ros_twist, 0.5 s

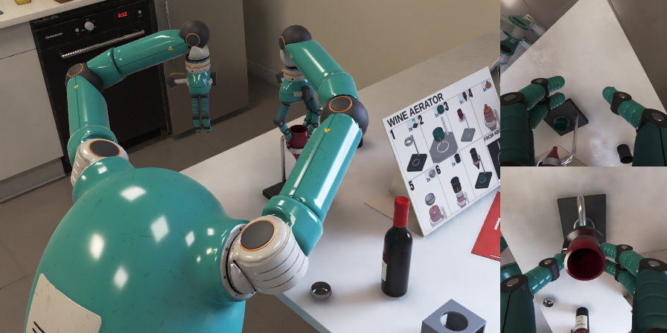R 553 74 212, 0 0 -100, 96 -29 0, 38, tips 0 -28 145, 12 27 147, -12 28 146. L 454 301 211, 0 0 -100, 77 64 0, 46, tips 0 32 145, 12 -31 147, -12 -31 147. Base. Camera -505 -761 979, 61 58 -54, 66 -75 -6

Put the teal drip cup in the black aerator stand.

right_twist: {linear: {x: 0.000, y: -0.001, z: -0.013}, angular: {x: 0.00, y: 0.00, z: -0.02}}
right_gripper: {position: 0.023}
right_thumb: {thumb_x: 0.000, thumb_y: 0.000, thumb_z: 0.000}
right_index: {index_x: 0.000, index_y: 0.000, index_z: 0.000}
right_middle: {middle_x: 0.000, middle_y: 0.000, middle_z: 0.000}
left_twist: {linear: {x: 0.000, y: 0.000, z: 0.000}, angular: {x: 0.00, y: 0.00, z: 0.00}}
left_gripper: {position: 0.045}
left_thumb: {thumb_x: 0.000, thumb_y: 0.000, thumb_z: 0.000}
left_index: {index_x: 0.000, index_y: 0.000, index_z: 0.000}
left_middle: {middle_x: 0.000, middle_y: 0.000, middle_z: 0.000}
cmd_vel: {linear: {x: 0.000, y: 0.000}, angular: {z: 0.000}}
